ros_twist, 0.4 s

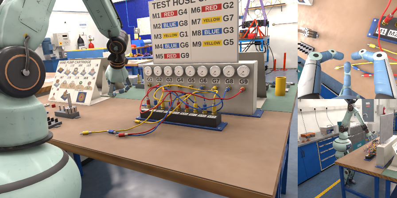R 448 105 952, 29 42 -86, -18 -86 -48, 21, tips 0 -18 133, 16 10 133, -16 9 132. Base. Camera -315 -592 1179, 80 55 -25, 55 -83 -9

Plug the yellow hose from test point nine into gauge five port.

twist: {linear: {x: -0.031, y: 0.008, z: -0.121}, angular: {x: -0.12, y: -0.05, z: 0.23}}
gripper: {position: 0.021}
thumb: {thumb_x: 0.000, thumb_y: 0.000, thumb_z: 0.000}
index: {index_x: 0.000, index_y: 0.000, index_z: 0.000}
middle: {middle_x: 0.000, middle_y: 0.000, middle_z: 0.000}
cmd_vel: {linear: {x: 0.000, y: 0.000}, angular: {z: 0.000}}
